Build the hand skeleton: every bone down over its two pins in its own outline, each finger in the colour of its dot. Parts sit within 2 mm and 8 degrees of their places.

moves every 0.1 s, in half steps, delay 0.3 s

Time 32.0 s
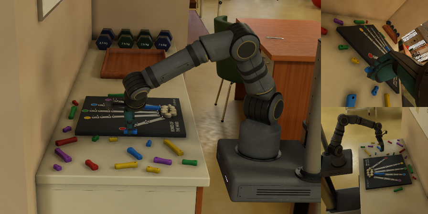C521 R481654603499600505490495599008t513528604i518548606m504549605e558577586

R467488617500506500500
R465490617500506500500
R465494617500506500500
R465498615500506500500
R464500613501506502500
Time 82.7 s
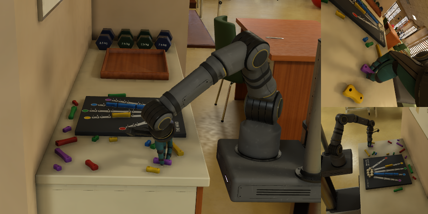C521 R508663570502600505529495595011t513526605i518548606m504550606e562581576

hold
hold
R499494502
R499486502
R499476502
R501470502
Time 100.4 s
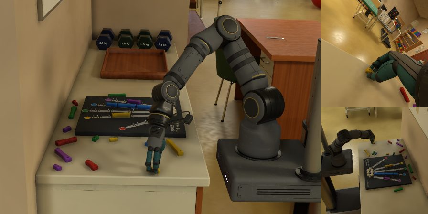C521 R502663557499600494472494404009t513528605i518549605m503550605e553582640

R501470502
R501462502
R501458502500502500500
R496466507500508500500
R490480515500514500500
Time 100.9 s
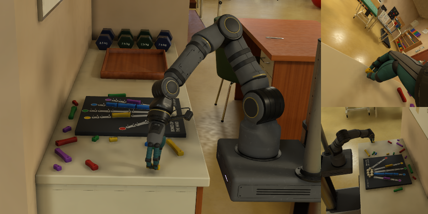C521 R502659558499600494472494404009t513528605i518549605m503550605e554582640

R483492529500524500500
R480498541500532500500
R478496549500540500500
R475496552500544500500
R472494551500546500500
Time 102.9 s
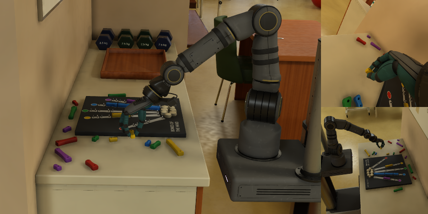C521 R484652593495600498402494480009t513528605i518549605m503550605e578567616

R473498553500548500500
R473498553500548500500
R473498555500546500500
R473498555500546500500
R471500553500546500500
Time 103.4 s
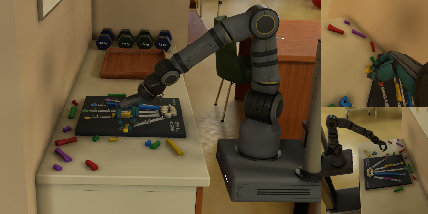C521 R478652605494600500401494513009t513528605i518549605m503550605e575567609

R471500553502546499500
R469500554502546501500
R471500553502546501500
R469500554501546502500
R469500554500546500500
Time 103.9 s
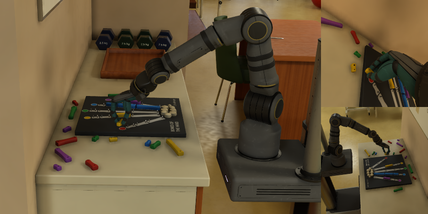C521 R473652616495600502411494545009t513528605i518549605m503550605e569569602

R469500556500546500500
R471502555500546500500
R471500555500548500500
R473500555500548500500
R471500555500546500500
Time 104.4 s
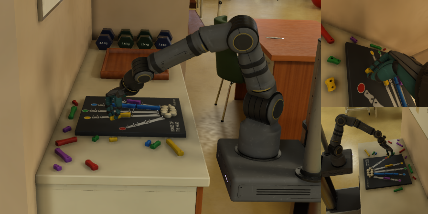C521 R467652627495600504431494572009t513528605i518549605m503550605e560573593

R473500555501544502500
R473500553502542499500
R476500550502540499500
R480502541500534500500
R485506531501526502500
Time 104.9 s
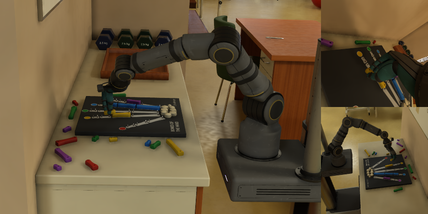C521 R461652638497600505459494591009t513528605i518549605m503550605e547581590

R491510519501516502500
R494514510
R497514505
R498514501
R500512500
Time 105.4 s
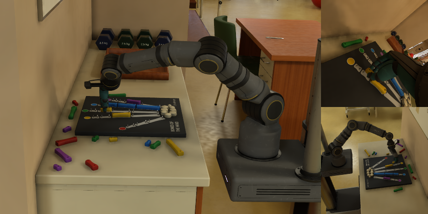C521 R458653644498600506478494597009t513528605i518549605m503550605e538589592

R500510500
hold
hold
hold
R501500502500502500500
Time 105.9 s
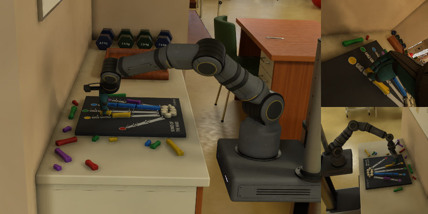C521 R457656645498600506479494598009t513528605i518549605m503550605e537590591

R501500504
R499500504499502498500
R499500504
R499502502
R501504502
R501504502
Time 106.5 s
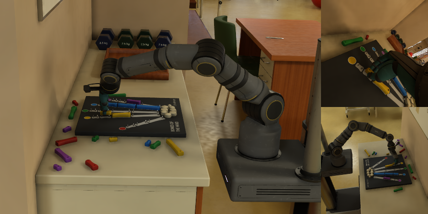C521 R457656645498600506480494598009t513528605i518549605m503550605e537591591

R501504502
R501506502
R501506502
hold
hold
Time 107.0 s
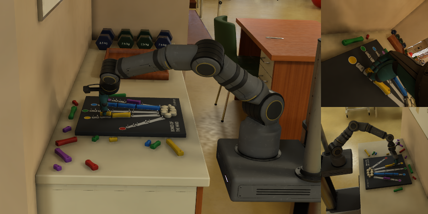C521 R457657645499600506480494598009t513528605i518549605m503550605e536591592

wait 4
R501500502
hold
hold
R501502502
R501504502
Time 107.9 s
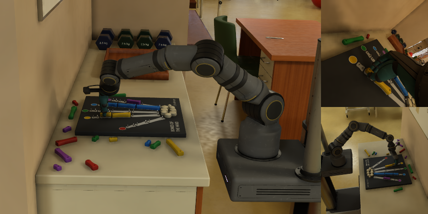C521 R457658645499600506480494598009t513528605i518549605m503550605e536591592

R501506502
R501506502
hold
hold
R501502502t501511496i499494498m501498499
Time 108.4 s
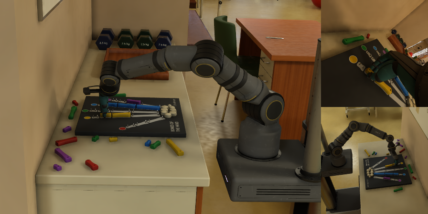C521 R457659645499600506480494598009t513528605i518549605m503550605e536592591

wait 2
R501500502t501506499i500497499m500499500
Rt500500501i501500500m499500500
R501498502t500499500i500501500m499501500
R500498500t500499500i500502500m500502500
R500492500t500498499i500502500m500503500
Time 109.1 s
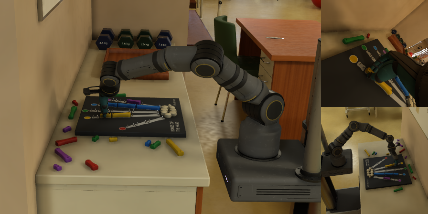C521 R457659645499600506480494598010t513527605i518549605m504550605e536592591

R501484502t500497500i500503500m500503500
R501472502t500494500i500507500m500506500
R501466502t500496500i500506500
R500472500
hold
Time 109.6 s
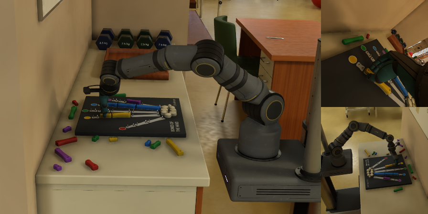C521 R457657645499600506480494598016t513524605i518552605m503553605e536591591

hold
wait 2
R495496495500494500500
R486494487500486500500
R477492475500476500500
R468494467501470502500
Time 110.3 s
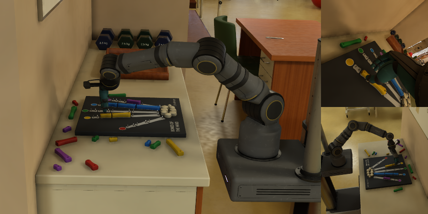C521 R457653645499600506480494598024t513521605i518558605m503558605e537590592

R462494460501464502500
R457496456501460502500
R455498454500458500500
R455500454500456500500
R457502454501456502500
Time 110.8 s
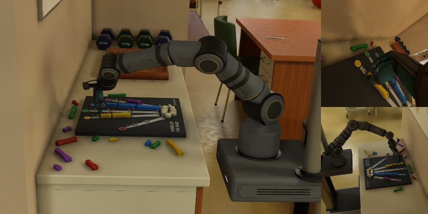C521 R453652640497600506465493593024t513521605i518558605m503558605e538589592

R456502452501456502500
R456502450501458502500
R454504452501458502500
R457508456501460502500
R460510459501462502500
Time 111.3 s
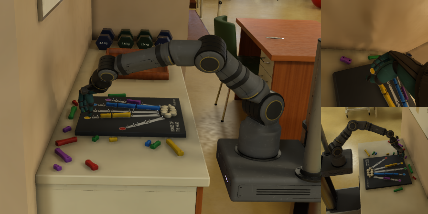C521 R443652630495600505437493578024t513521605i518558605m503558605e538588593

R468512467500468500500
R475510476500476500500
R486508485498484501500
R492502494
hold
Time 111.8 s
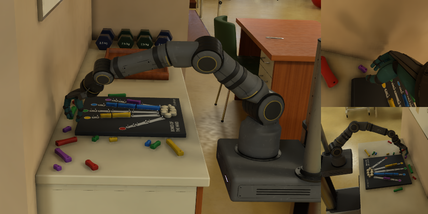C521 R435654621493600505418492557024t513521605i518558605m503558605e536590596

hold
hold
R493506506t500499500i500501500m500501500
R486512510502500499500
R482518511
R484520510
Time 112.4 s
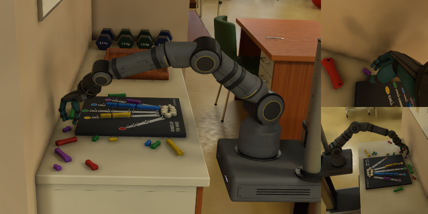C521 R432655619493600503415492551024t513521605i518558605m503558605e535591597

R491524506
R495526505
R499526502
R499522502
R500516500
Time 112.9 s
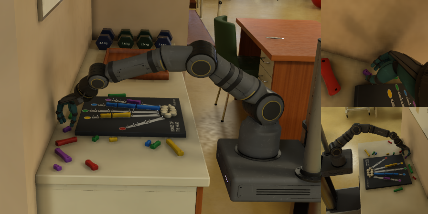C521 R430658621493600504414492551026t513520605i518559605m503559605e532594598

R500510500
hold
hold
hold
Rt500506500i500495500m500496500
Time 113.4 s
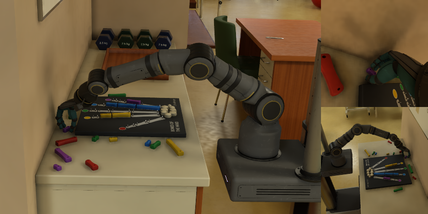C521 R429663621493600504415492551026t513520605i518559605m503559605e531596598

R501502502
Ri500494500m500496500
Rt500505500i500494500m500496500
Rt500505500i500494500m500496500
Rt500505500i500494500m500496500
Rt500500499i500499499m500495500
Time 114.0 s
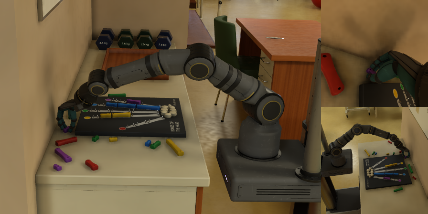C521 R430663621493600504414492551016t513525605i518553606m503555605e531596598

Rt500505499i500497499m500500499
Rt500509497i499494498m500499499
Rt501512497i499493498
Rm500498499
Rm500497499
